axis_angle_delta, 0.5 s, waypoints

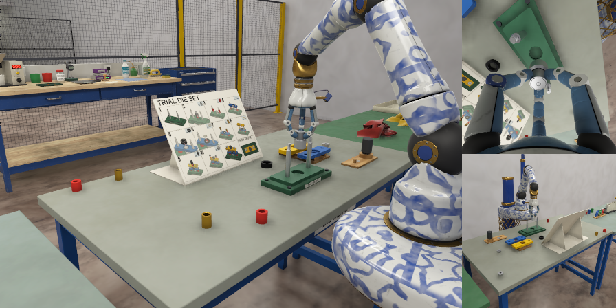R 467 -265 166, -1 0 -100, -36 93 1, 22, tips 0 -20 146, 17 9 145, -16 9 145. Base. Camera 17 772 442, 55 -78 -30, -82 -58 1

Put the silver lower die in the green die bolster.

position: 0.1 -0.7 -4.1; rotation: -0.64 -0.76 -0.13 0.9; gripper: 0.8; thumb: 0.0 1.3 -0.6; index: -1.5 -1.0 -0.9; middle: 1.4 -1.1 -0.9
